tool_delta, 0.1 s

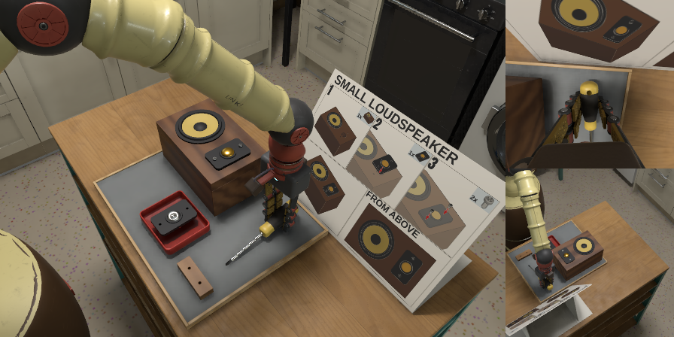R 60 770 556, -1 100 -1, 68 0 -73, 30. Camera 803, 0 74 67, 100 0 0

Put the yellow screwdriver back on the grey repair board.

R500500501500501501516
